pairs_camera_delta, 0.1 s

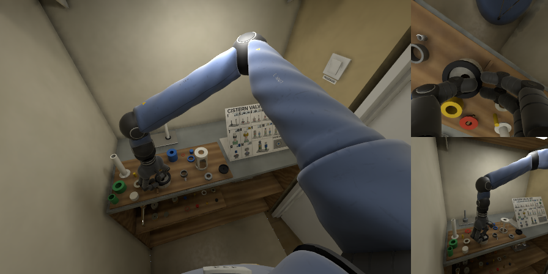R -234 215 748, -4 69 72, -70 50 -51, 4, tips 0 -15 159, 15 11 160, -15 11 160. Camera 1547, 0 -71 -70

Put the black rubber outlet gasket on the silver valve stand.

position x=+5 y=-11 z=-5 rotation rx=+3.5 ry=-3.5 rz=+3.8 grip=+9 thumb thumb_x=+0 thumb_y=-6 thumb_z=+0 index index_x=+0 index_y=+6 index_z=+0 middle middle_x=+0 middle_y=+6 middle_z=+0
